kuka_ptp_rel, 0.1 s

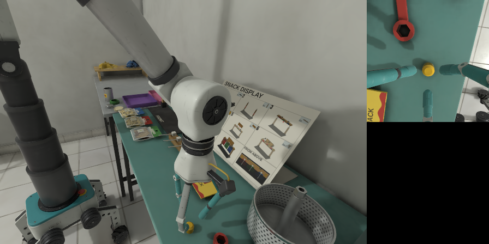R joints 47 93 -97 86 98 -40 -154, 235 -736 52, 0 0 -100, -80 60 0, 39, tips 0 -26 199, 23 13 199, -22 13 200. Torso joints 496. Base. Camera 29 -911 441, 62 65 -45, 74 -67 4

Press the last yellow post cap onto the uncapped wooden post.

PTP_REL {A1 -0.53, A2 -1.09, A3 -0.37, A4 -1.10, A5 0.50, A6 0.86, A7 -0.28}
GRIP(39.1)
